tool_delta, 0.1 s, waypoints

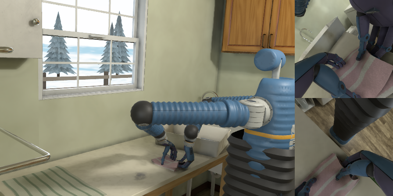R 237 673 1696, -52 71 48, 52 71 -48, 2, tips 15 33 144, 23 51 143, 6 50 144, -11 43 138. L 171 685 1742, 1 100 1, -68 1 -74, 99, tips 15 16 141, 23 -98 142, 6 -98 142, -11 -100 137. Camera 703, 1 16 99, 100 -5 0

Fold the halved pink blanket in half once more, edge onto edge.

R501495500500500500533t500482501i500516499m500517499r500524500 L500500501500500500501t500500500i500498500m501498500r500500500
